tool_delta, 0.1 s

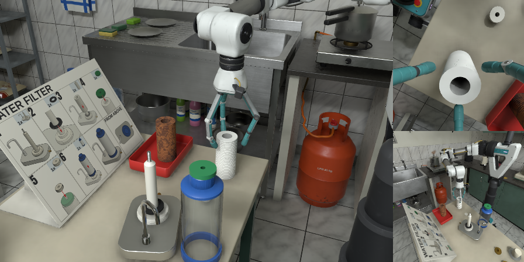R 86 502 842, 0 100 0, -94 0 35, 75, tips 0 -44 200, 38 22 199, -38 22 199. Camera 618, 0 49 87, 100 0 0

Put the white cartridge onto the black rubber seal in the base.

R500501509500500500501t500500500i500500500m500500500
